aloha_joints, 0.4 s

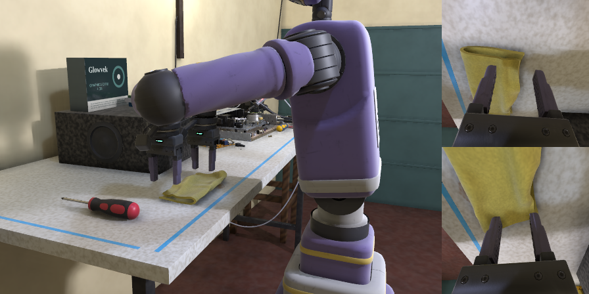R joints 95 25 -103 108 82 -77 -6, 338 -28 41, 0 0 -100, 100 -1 0, 34. L joints 82 46 -84 112 77 -88 -24, 355 126 52, 0 0 -100, 100 0 0, 45. Torso joints 253. Camera -61 814 298, 38 -90 -22, -92 -39 0
[1.434, 0.800, -1.470, 1.952, 1.341, -1.541, -0.424, 0.67, 1.658, 0.435, -1.796, 1.880, 1.431, -1.343, -0.098, 0.50, 0.253]

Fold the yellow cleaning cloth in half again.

[1.434, 0.800, -1.470, 1.952, 1.341, -1.541, -0.424, 0.66, 1.672, 0.436, -1.784, 1.887, 1.448, -1.357, -0.105, 0.50, 0.253]
